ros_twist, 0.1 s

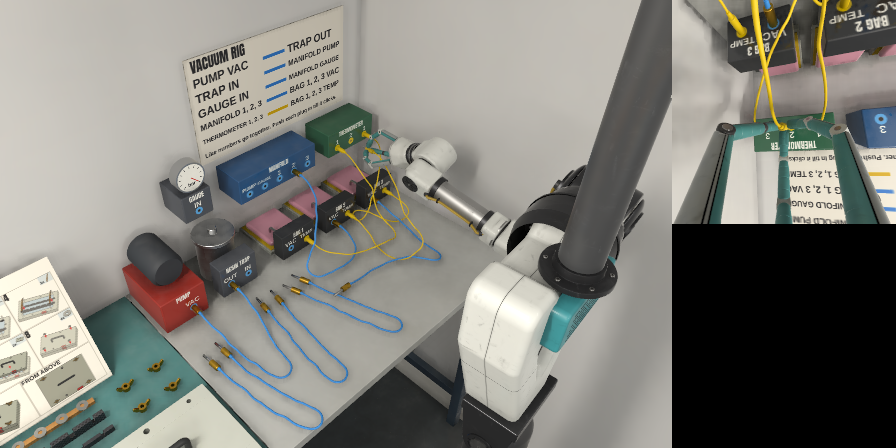R 725 -553 196, 89 -22 -41, 42 74 52, 6, tips 0 -9 198, 9 6 199, -8 4 198. Base. Camera -149 555 1101, 51 -57 -64, -74 -67 0

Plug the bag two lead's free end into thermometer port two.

twist: {linear: {x: 0.078, y: -0.004, z: -0.006}, angular: {x: 0.00, y: 0.00, z: 0.00}}
gripper: {position: 0.000}
thumb: {thumb_x: 0.000, thumb_y: 0.000, thumb_z: 0.000}
index: {index_x: 0.000, index_y: 0.000, index_z: 0.000}
middle: {middle_x: 0.000, middle_y: 0.000, middle_z: 0.000}
cmd_vel: {linear: {x: 0.000, y: 0.000}, angular: {z: 0.00}}
